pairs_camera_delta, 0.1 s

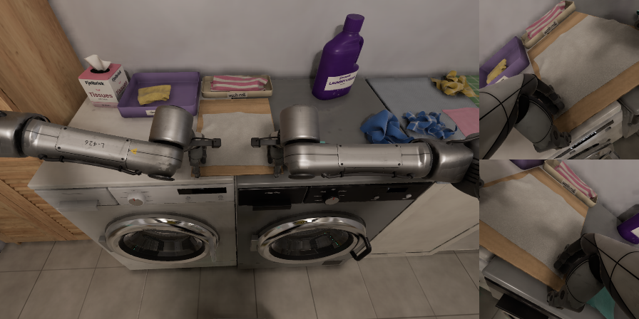R 102 19 680, 0 76 65, -1 -65 76, 42, tips 14 22 134, 25 80 135, 6 80 135, -11 80 132. L -118 20 679, 0 76 65, 1 65 -76, 42, tips 14 -22 134, 25 -80 136, 6 -80 135, -11 -80 131. Base. Head 0 49. Camera 552, 0 -66 -75

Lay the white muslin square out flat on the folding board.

R: position x=+0 y=-13 z=-12 rotation rx=-0.1 ry=+0.7 rz=+0.0 grip=+1 thumb thumb_x=+0 thumb_y=+1 thumb_z=+0 index index_x=+0 index_y=-1 index_z=+1 middle middle_x=+0 middle_y=+0 middle_z=+0 ring ring_x=+0 ring_y=+0 ring_z=+0 | L: position x=+1 y=-13 z=-12 rotation rx=-0.5 ry=-0.2 rz=+0.0 grip=-1 thumb thumb_x=+0 thumb_y=+0 thumb_z=+0 index index_x=+0 index_y=+0 index_z=+0 middle middle_x=+0 middle_y=+0 middle_z=+0 ring ring_x=+0 ring_y=+0 ring_z=+0 | base forward=+0 left=+0 turn_left=+0.0
